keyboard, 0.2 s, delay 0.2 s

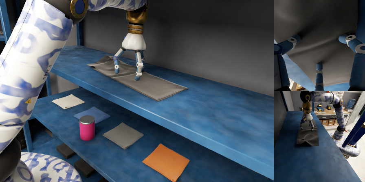R -3 188 637, -1 100 0, 99 0 -12, 100, tips 0 -58 147, 51 29 146, -49 29 147. Camera 1424, 4 39 92, 100 -10 0

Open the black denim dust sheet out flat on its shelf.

> a4 s26 q3 middle -1 0 0
